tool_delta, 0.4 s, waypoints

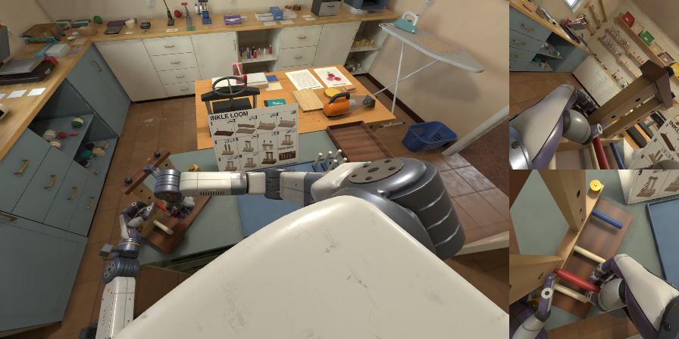R -311 632 233, -51 74 -43, 37 64 67, 10, tips 15 36 124, 21 61 126, 3 61 125, -13 55 122, -28 57 110. L -403 612 265, 48 10 87, 87 1 -49, 16, tips 16 -31 124, 19 -62 126, 5 -62 125, -12 -62 121, -27 -59 108. Base. Camera 1611, 0 82 57, 100 0 0

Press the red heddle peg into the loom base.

R508501502500500500490t502516494i499489496m501494497l500501500 L492501500500502498485t496471487i500520492m500509496r500504499l500500500 B500500500
